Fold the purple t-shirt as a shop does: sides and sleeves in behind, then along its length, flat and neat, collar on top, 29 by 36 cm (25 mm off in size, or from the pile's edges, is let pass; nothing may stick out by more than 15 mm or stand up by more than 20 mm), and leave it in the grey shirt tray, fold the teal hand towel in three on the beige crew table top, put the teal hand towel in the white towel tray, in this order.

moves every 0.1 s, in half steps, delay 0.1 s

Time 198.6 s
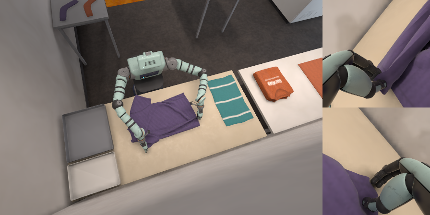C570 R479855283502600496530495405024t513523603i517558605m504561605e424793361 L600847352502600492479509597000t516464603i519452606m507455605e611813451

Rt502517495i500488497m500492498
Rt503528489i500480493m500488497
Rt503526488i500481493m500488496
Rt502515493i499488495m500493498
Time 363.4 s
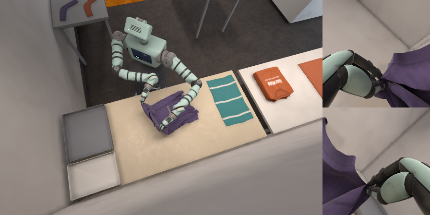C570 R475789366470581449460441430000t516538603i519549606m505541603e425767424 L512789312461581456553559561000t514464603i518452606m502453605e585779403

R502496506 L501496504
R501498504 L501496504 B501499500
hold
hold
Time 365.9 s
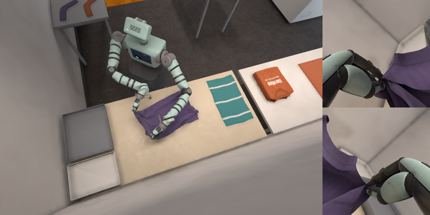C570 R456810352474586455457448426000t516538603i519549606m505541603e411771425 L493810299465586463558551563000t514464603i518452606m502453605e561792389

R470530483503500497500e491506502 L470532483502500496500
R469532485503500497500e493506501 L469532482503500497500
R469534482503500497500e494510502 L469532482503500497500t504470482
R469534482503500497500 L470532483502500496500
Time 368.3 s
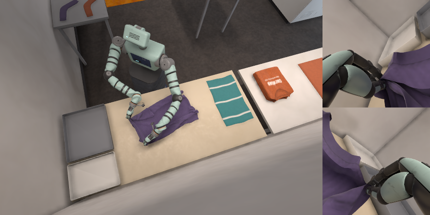C570 R443826343478589461455455423000t516538603i519549606m505541603e402782421 L481826289469589467562545564000t514464603i518452606m502453605e548804380

R500496503e489528484 Le510526484
Re489528484 L498494504e510526484
Re489528484 Le508528485
Re490528485 L498496504e505526485
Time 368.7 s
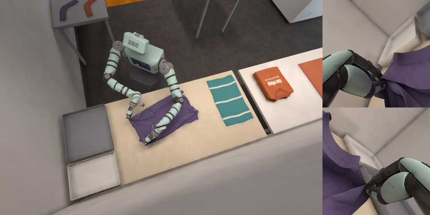C570 R443826343478589461455455423000t516538603i519549606m505541603e399788418 L481826290469589467562545564000t514464603i518452606m502453605e552810377

R500496503e494524487 Le502522487
R500498503e497520490 L500496503e501518489
Re496516493 Le498514491
R498500504 L498498504
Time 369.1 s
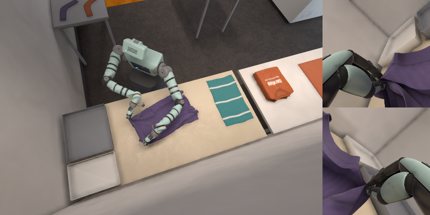C570 R443826343478589461456455423000t516538603i519549606m505541603e397793415 L481826289469589467562545564000t514464603i518452606m502453605e554814374

hold
hold
hold
R500498503 L500498503
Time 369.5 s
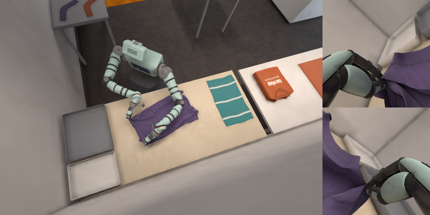C570 R443826343477589461456455423000t516538603i519549606m505541603e397793415 L481826290468589467562546564000t514464603i518452606m502453605e553814374

hold
hold
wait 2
R489512496 L489512496502500499500
R478526490502500499500 L480526488
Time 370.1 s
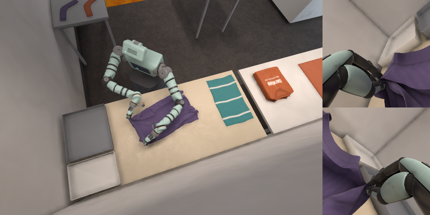C570 R442829342478589461455455423000t516538603i519549606m505541603e397794415 L479829288469589468562545565000t514464603i518452606m502453605e552815374

R475530487503500497500 L475530487502500496500
R477528488503500497500 L478528490502502496500
R481526490 L479524491500502497500
R481524490502500499500 L482524492500500497500
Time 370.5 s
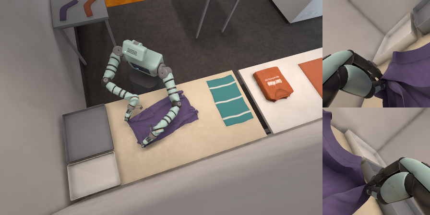C570 R437835339479590463455457422000t516538603i519549606m505541603e395797416 L475835285470590469563543564000t514464603i518452606m502453605e546817372

R482524492504500499500 L482524492503500497500
R482522492503500497500 L482522492503500497500
R484520493503500497500 L484520493502500496500
R485520495503500497500 L485518495502500496500
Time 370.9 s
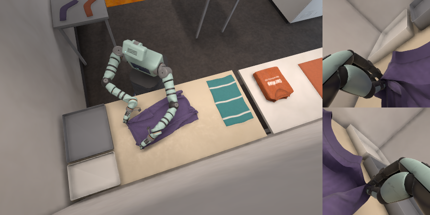C570 R433841336480592466454460421000t516538603i519549606m505541603e394799416 L471841283472592472565539565000t514464603i518452606m502453605e539818371

R485520495503500497500 L486518493503500497500
R486518493503500497500 L488518495503500497500
R488516495503500497500 L488516495502500496500
R489516496503500497500 L487516498502500496500
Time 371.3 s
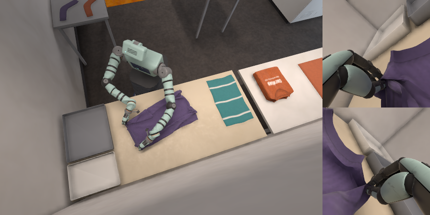C570 R431845335482593468454463420000t516538603i519549606m505541603e394802417 L469846281474593474566537566000t514464603i518452605m502453605e534819369

R489516496503500497500 L489514499503498497500
R490514498503500497500 L490512498503498497500
R494506500502500499500
hold
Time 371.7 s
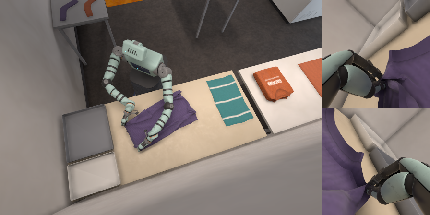C570 R429849333483594470453466419000t516538603i519549606m505541603e393803417 L467849280476594476566534567000t514464603i518452605m502453605e530819369

hold
hold
L498496504
hold
R495496504
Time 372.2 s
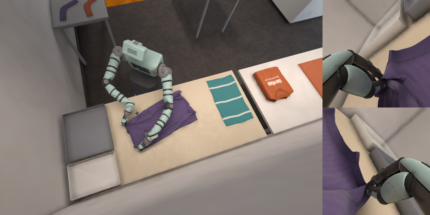C570 R429849333483594470453465419000t516538603i519549606m505541603e394803417 L467849280476594476566534567000t514464603i518452605m502453605e530819369

hold
hold
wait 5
R498502504 L500500503
R498506504 L500504503
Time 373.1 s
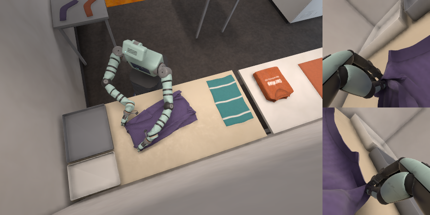C570 R429849333483594470453465419000t516538603i519549606m505541603e393803417 L467849280476594476566534567000t514464603i518452605m502453605e529819369

R500504503 L498504504
R500502503t501528483e503498495 L500502506t504470483i498524488
Rt500521489i497480491m499498498 Lt502478488i499519491m502508496
Rt498505498i498491496m499504501 Lt500493497i499508497m502502499
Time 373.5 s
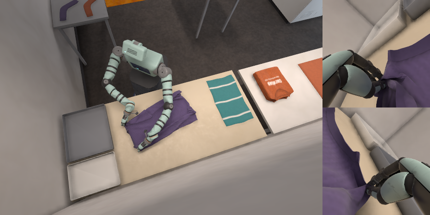C570 R429851333483594470453465419000t516538603i519549606m505541603e393803417 L467851280476594476566534567000t514464603i518452606m502453605e530820369

Rt497493502i498499499m499508503 L500494503t499505501i501500499m501498500
Rt496491502i499500499m500509503 Lt500506502i502499500
Rt497490502i499500499m500508502 Lt499506501m500498500
Rt498493501m500506501 Lt500504500
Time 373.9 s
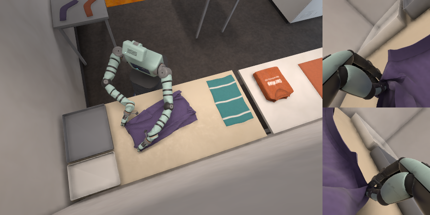C570 R429850333483594470453465419005t513531604i518549605m504548605e393803417 L467851280476594476566534567006t513470605i518451605m504451605e530820369

Rt499498500m500502500 Lt500501500
Rt500499500i500502500m500501500 Lt500502500i500498500m500498500
Rt500498499i500504500m500501499 Lt500503500i500497500m500497500
Li500497500
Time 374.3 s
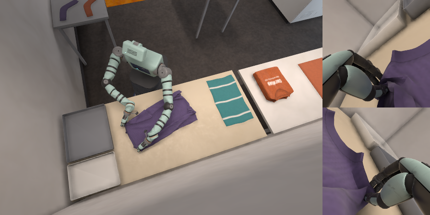C570 R429851333483594470453465419013t512527604i517552605m503552605e393803417 L467851280476594476566534567013t513473604i518448606m504448605e530820369

Rm500501500
Rt500497500i500503500m500503500 Lt500502500i500498500m500498500
Rt501496500i500504500m500504500 Lt500504500i500496500m500496500
hold
hold
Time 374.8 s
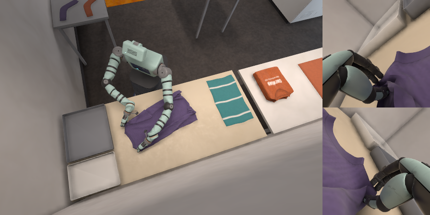C570 R429851333483594470453465419022t513522604i517557605m503557605e393803417 L467851279476594476566534567022t512478604i518443606m504443605e530820369

Rt500497500i500503500m500503500 Lt500502500i500498500m500498500
Rt500496500i500504500m500504500 Lt500504500i500496500m500496500
hold
hold
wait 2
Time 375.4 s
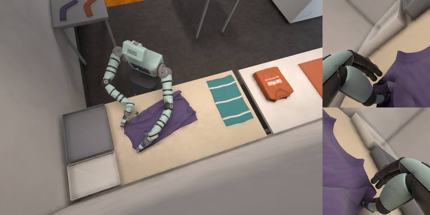C570 R429851333483594470453465419031t513518604i517562605m503561605e393803417 L467851279476594476566534567030t512482604i518439606m504439605e530820369

Rt500496500i500503500m500504500 Lt500503500i500498500m500498500
L500494506t500504500i500496500m500496500
Ri500503500
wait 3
Rt500497500i500503500m500503500 Lt501502500i500498500m500498500
R500494503t500496500i500504500m500504500 L498494504t501505500i500496500m500496500
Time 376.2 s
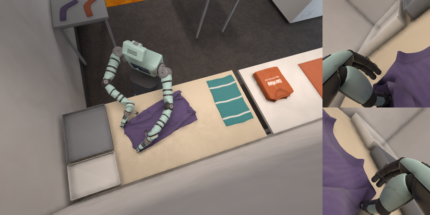C570 R429851333483594470453465419040t513513604i517566605m503566605e393803417 L467851280476594476566534567038t513486604i518435606m503435605e530820369

hold
Lt500503500
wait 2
Rt500497500i500502500m500502500 Lt500502500i500498500m500498500
R498496504t500496500i500504500m500504500 Lt500504500i500496500m500496500
L501494504
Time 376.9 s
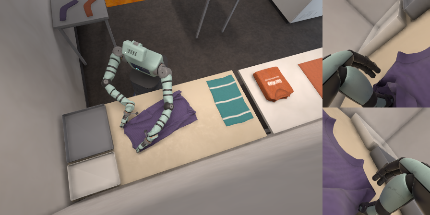C570 R429850333483594470453465419050t512508604i518571605m503571605e393803417 L467850280476594476566534567049t513491604i518429606m503429605e530820369

hold
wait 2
R500494503 L498494504
R500490503 L498490504
R497486503 L498484504
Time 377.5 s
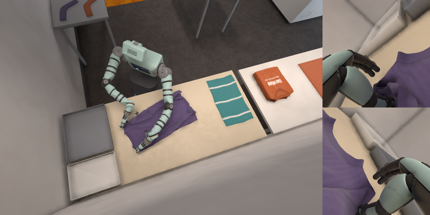C570 R429850333483594470453465419052t512507604i518572605m503572605e393803417 L467850280476594476566534567052t513493604i518428606m503428605e530820369

R496478501 L497476503
R496468501 L496468501
R496462501 L496462501
R496460501 L496458501
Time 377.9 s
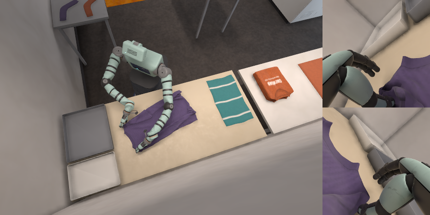C570 R428845333483594470453465419052t512507604i518572605m503572605e392800417 L466845279476594476566534567052t513493604i518428606m503428605e529817368

R494456500 L494454502
R494458500 L496458501
R497472500 L496472501
L498488504
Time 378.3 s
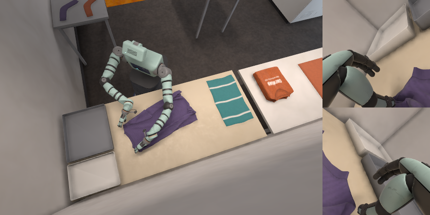C570 R427837332483594470453465419052t512507604i518572605m503572605e391796417 L465837278476594476566534567052t513493604i518428606m503428605e528813367

hold
hold
R501482507504496499500 L505480509503498497500
R502466511507492496500e491476502 L510464512505496493500
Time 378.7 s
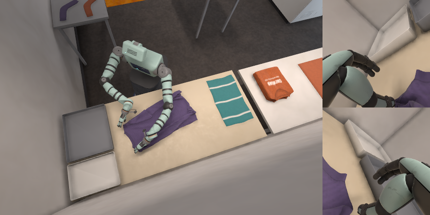C570 R427836332483594470453466418052t512507604i518572605m503572605e391796417 L465836278476594476566534567052t513493604i518428606m503428605e529812366

R503460516507492496500 L514460517505496493500
R502462517507492496500 L518462518506496495500
R504464517509492495500 L521466519508496493500
R504468517509492495500 L524466522508496493500
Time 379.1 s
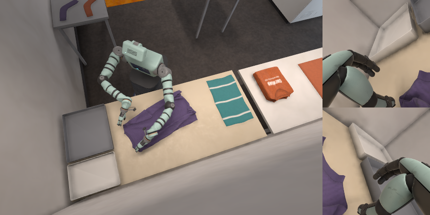C570 R428827335488596476458473413052t512507604i518572605m503572605e388790418 L470828282482596480565526571052t513493604i518428606m503428605e533808366

R504470520507492496500 L525466523508496493500
R503470521507492496500 L526470525508496493500
R505470522509490495500 L528470526508496493500
R505472525509488498500 L532472528509494492500
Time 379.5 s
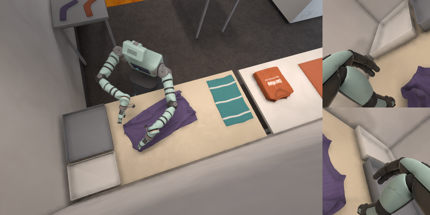C570 R430822340493598482464480409052t512507604i518572605m503572605e385787419 L476822287488598485563519575052t513493604i518428606m503428605e539804367

R506474529509486498500 L534474531511494491500
R506476529509484498500 L537474534511494491500
R508476530509486498500 L541474536510494494500
R507476533510486497500 L547476539510494494500
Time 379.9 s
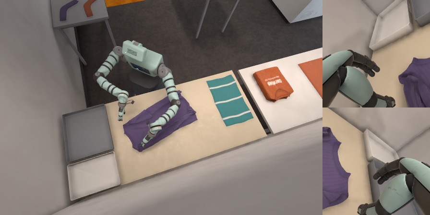C570 R431817345495599486473486405052t512507604i518572605m503572605e381784421 L484817293494599491561511579052t513493604i518428606m503428605e546800369

R507478536510484497500 L549478542512496492500
R508478538509486498500 L551478544511496491500
R508480540509486498500 L553478547511494491500
R510480542509484498500 L559480550512494492500
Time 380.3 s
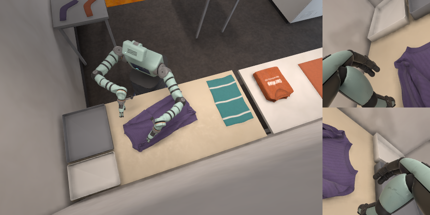C570 R433813354499600494485494401052t512507604i518572605m503572605e377781424 L497813303500600500557500582052t513493604i518428606m503428605e557795373

R510482542510486499500 L561482553512494492500
R508484540510486499500 L559484550512494492500
R505490527506492498500 L536490530
L509494511
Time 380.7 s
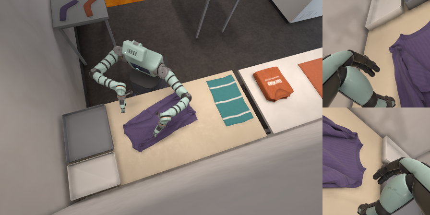C570 R435810361500600499495499400052t512507604i518572605m503572605e375779426 L508810313505600506554492584052t513493604i518428606m503428605e566790380

L500496503502500499500
hold
hold
B500500505
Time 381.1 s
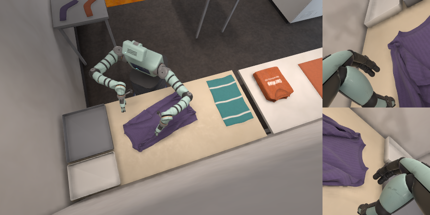C570 R435810361500600500495500400052t512507604i518572605m503572605e375779426 L508810313505600507554491584052t513493604i518428606m503428605e566790380

B499499515
B499498525
B499497534
R500496503 B498497544
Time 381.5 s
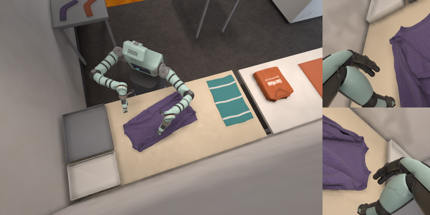C570 R442810360500600500500500400052t512507604i518572605m503572605e379779419 L518810316505600508549491587052t513493604i518428606m503428605e574790387

B498496552
B498496559
B497496566
B497495571
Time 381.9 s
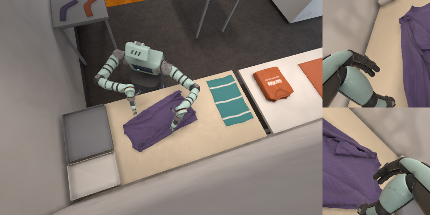C570 R464810357500600500517500402052t512507604i518572605m503572605e392779404 L545810326503600508534491594052t513493604i518428606m503428605e590790407

B497494575
L497496503 B497494577
B497495577
B497495577
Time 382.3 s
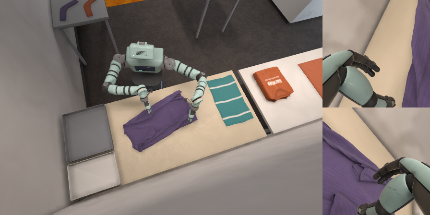C570 R493810359500600500540500408052t512507604i518572605m503572605e413779388 L580810348501600509511491599052t513493604i518428606m503428605e604790438

B497494575
B497495573
B498495567
B498495561
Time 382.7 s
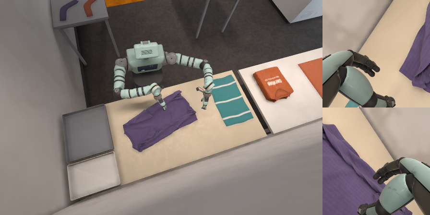C570 R521810368500600500560500420052t512507604i518572605m503572605e436779378 L608810377499600509488491599052t513493604i518428606m503428605e611790469

B498496554
B498497546
B498498538
B499498528
